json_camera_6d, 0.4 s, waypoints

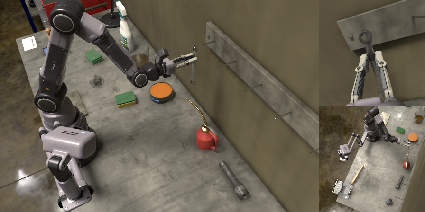R 107 -162 1080, 89 -34 30, 45 65 -61, 12. Camera 1129, -7 -66 -75
{"arm": {"position": [0.107, -0.162, 1.080], "rotation": [-0.009, -0.682, -0.731, 0.453, 0.649, -0.611], "gripper": 0.012}}

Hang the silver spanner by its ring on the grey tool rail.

{"arm": {"position": [0.124, -0.176, 1.099], "rotation": [-0.009, -0.682, -0.731, 0.453, 0.649, -0.611], "gripper": 0.000}}
